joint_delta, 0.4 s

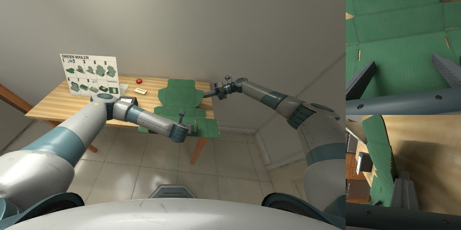R joints 64 43 -79 66 136 -53 -4, 734 -192 899, 17 83 -52, 8 -54 -84, 0. L joints 68 12 -107 118 21 -95 108, 540 -39 840, 66 -5 -75, -8 -100 0, 125. Torso joints 749. Base. Head 0 52. Camera 129 -2 1467, 61 0 -79, 0 -100 0

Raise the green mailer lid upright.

R535549461646482546632500 L495504496493504520493501 T501 B500500500 E500500
